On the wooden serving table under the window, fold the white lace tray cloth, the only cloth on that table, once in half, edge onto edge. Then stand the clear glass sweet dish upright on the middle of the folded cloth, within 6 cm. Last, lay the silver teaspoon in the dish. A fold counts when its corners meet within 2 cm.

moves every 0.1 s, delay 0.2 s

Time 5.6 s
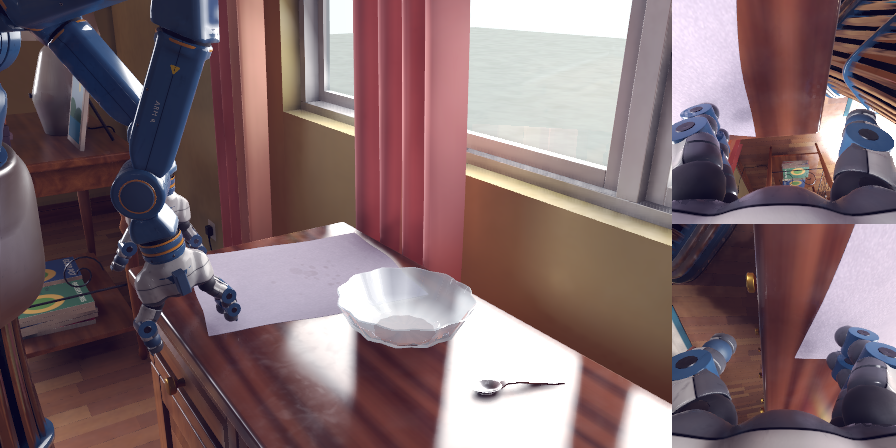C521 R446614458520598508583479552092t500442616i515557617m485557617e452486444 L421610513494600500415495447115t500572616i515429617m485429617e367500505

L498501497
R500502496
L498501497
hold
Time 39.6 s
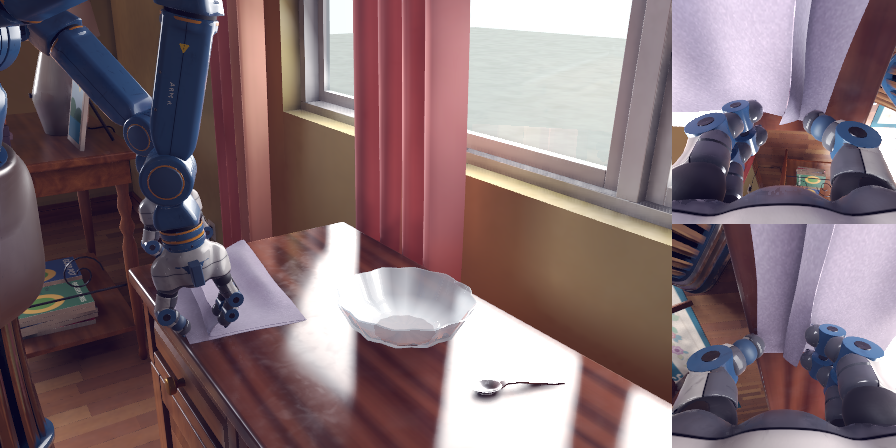C521 R451611457511599505590488543036t500470616i515529617m485528617e450480445 L428610521511599506415513448036t500530616i515471618m485471618e362504518

hold
hold
R499501496
hold
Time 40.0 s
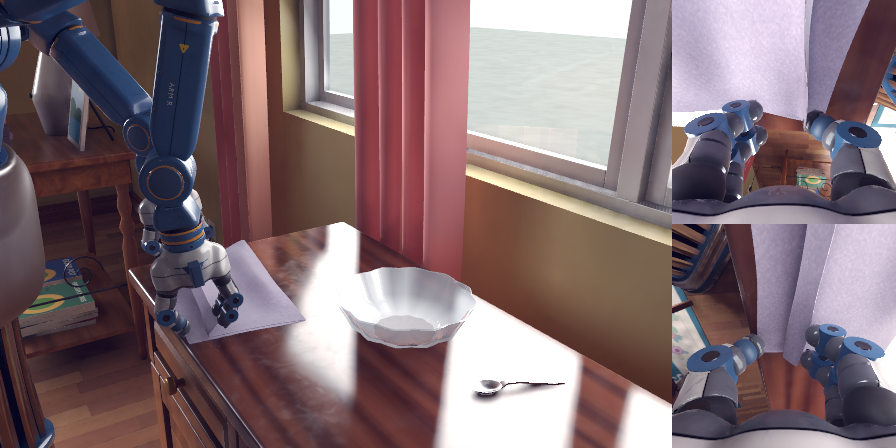C521 R451611457511599505590488542036t500470616i515529617m485528617e450480445 L428610521511599506416513448036t500530616i515471618m485471618e362504518

hold
hold
hold
hold
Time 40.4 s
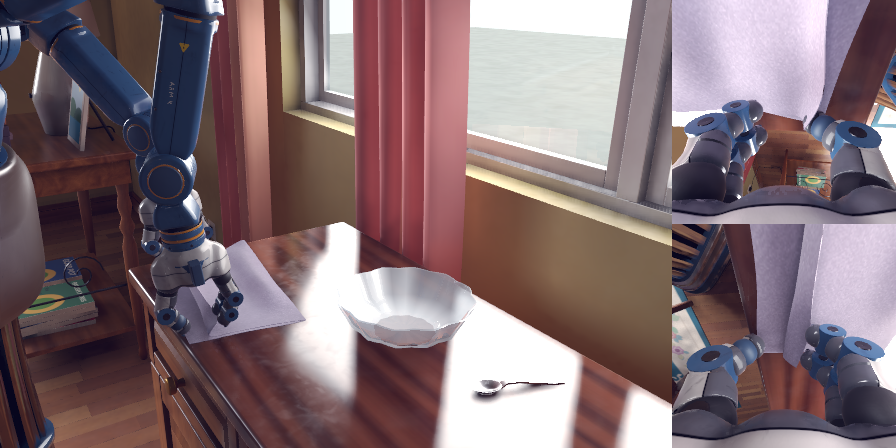C521 R451610458511599505590488542036t500470616i515529617m485528617e450480445 L428610521511599506416513448036t500530616i515471618m485471618e362504518

hold
hold
R502501494499502503500 L497500496499501502500
R504500494498505505500 L495500495498502504500
